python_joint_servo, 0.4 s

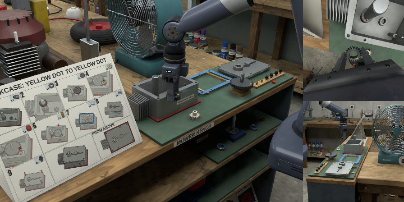R joints -21 36 83 0 61 5, 498 172 120, 0 0 -100, 28 -96 0, 47. Torso joints 528. Base. Camera -48 1046 653, 52 -71 -48, -81 -59 0
arm.servo_j([-0.372, 0.634, 1.449, 0.003, 1.058, 0.086])
arm.gripper.move(0.047)
torso.move(0.528)
base.move(0.000, 0.000, 0.000)

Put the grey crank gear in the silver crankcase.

arm.servo_j([-0.317, 0.648, 1.281, 0.003, 1.213, -0.208])
arm.gripper.move(0.037)
